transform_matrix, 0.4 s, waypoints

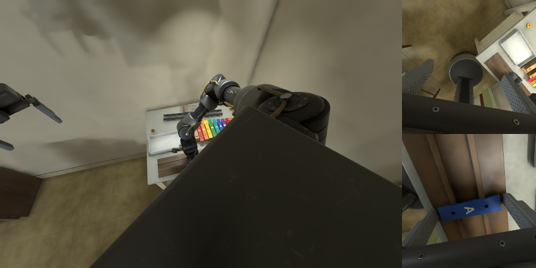R 352 -252 23, 0 0 -100, 82 -57 0, 107. L 589 102 503, 0 0 -100, 0 -100 0, 110. Base. Head -49 57. Camera 96 -52 817, 36 -41 -84, -75 -66 0
right matrix: 0.572 0.820 0.002 0.352 0.820 -0.572 -0.004 -0.252 -0.003 0.004 -1.000 0.023; gripper: 0.107
left matrix: 1.000 0.000 0.000 0.589 0.000 -1.000 0.000 0.102 0.000 0.000 -1.000 0.503; gripper: 0.110
base: 0.000 0.000 0.000
head: -0.851 1.001

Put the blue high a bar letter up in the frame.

right matrix: 0.573 0.820 0.002 0.352 0.820 -0.573 -0.004 -0.252 -0.002 0.004 -1.000 0.024; gripper: 0.078
left matrix: 1.000 0.000 0.000 0.590 0.000 -1.000 0.000 0.102 0.000 0.000 -1.000 0.503
head: -0.849 1.001
